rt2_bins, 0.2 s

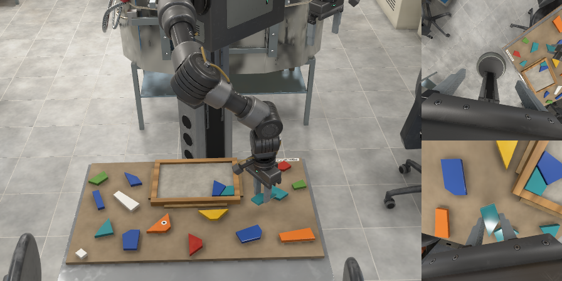R 498 -300 76, 1 0 -100, -100 10 -1, 33. L 379 79 437, 0 0 -100, 0 -100 0, 110. Base. Camera 1272 -1156 1172, -60 51 -61, 66 75 -2

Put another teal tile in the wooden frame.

0 90 110 128 128 128 177 254 128 128 128 128 128 128 0 128 128 128
